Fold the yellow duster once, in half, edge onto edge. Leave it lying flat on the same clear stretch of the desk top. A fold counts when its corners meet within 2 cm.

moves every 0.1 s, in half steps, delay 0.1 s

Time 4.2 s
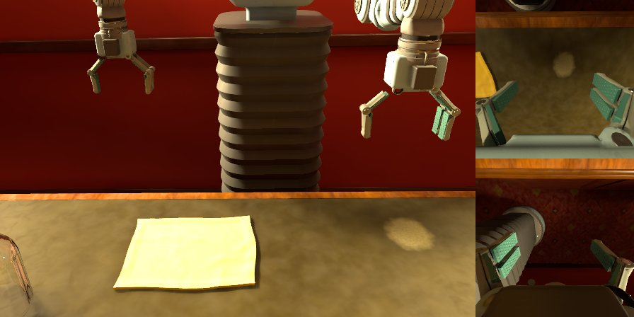C527 R428571490500600500400500502120e398502541 L574571413500600500600500497120e575520473

hold
R498500496
R488498483496498502500
R470496461489494504500
R450494437482490506500
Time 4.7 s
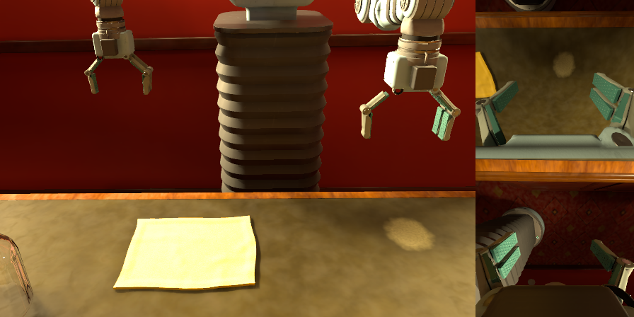C527 R425571486499600497400499500120e399506542 L574571413500600500600500497120e575519473

R434490416477486510500
R422490406476484511500
R417492400477480512500
R424496400480476512500
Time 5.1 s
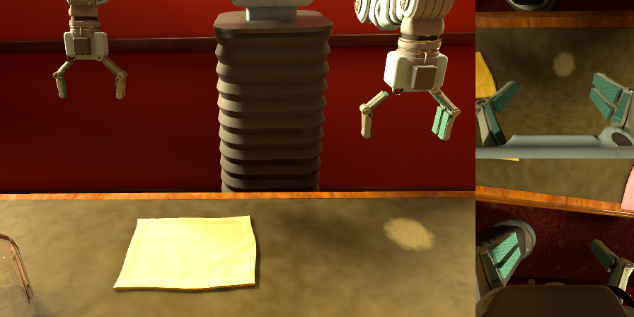C527 R411569471496599484401495491120e401514540 L574571413500600500600500497120e575520473

R442504402485470509500
R471512405493462505500
R510516405499450502500
R551514405501440496500
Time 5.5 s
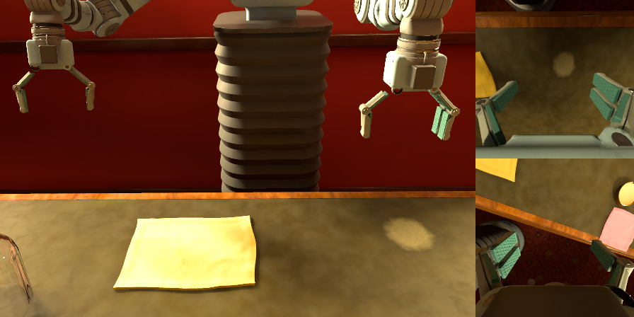C527 R402571449503597478408494461120e414531517 L573571413500600500600500497120e575520473

R589502405505428491500
R618484410505420491500
R635466421503416490500
R639452435500414490500
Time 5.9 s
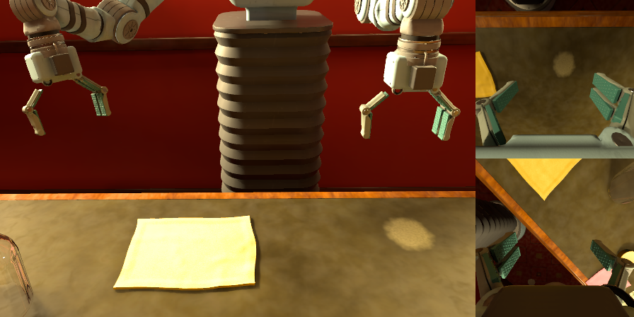C527 R421570432520597487437503422120e428529497 L573571413500600500600500497120e575520473

R630444453499420492500
R611442471501430493500
R588448483499444494500
R559464491500462497500
